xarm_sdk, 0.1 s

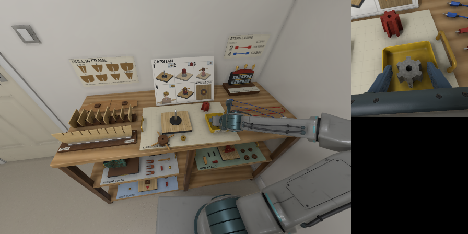R 541 -98 52, 72 1 -69, 2 -100 1, 67. Camera 5 149 613, 71 -1 -71, -1 -100 0
arm.set_servo_cartesian([541.4, -98.1, 51.8, 179.6, -46.1, 1.4])
arm.set_gripper_position(517)

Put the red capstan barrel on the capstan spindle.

arm.set_servo_cartesian([540.4, -98.1, 53.7, 179.5, -46.1, 1.4])
